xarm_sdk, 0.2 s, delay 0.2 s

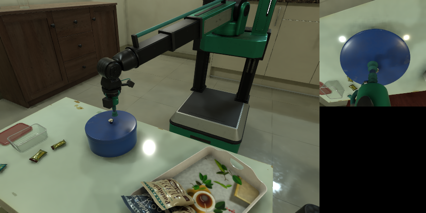R 792 -250 112, 0 0 -100, 0 100 0, 40. Camera 1283 194 548, -76 -38 -52, -46 89 2
arm.set_servo_cartesian([791.6, -250.2, 112.4, -180.0, 0.0, -180.0])
arm.set_gripper_position(850)

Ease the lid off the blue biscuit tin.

arm.set_servo_cartesian([791.4, -250.1, 89.9, -180.0, 0.0, -180.0])
arm.set_gripper_position(0)
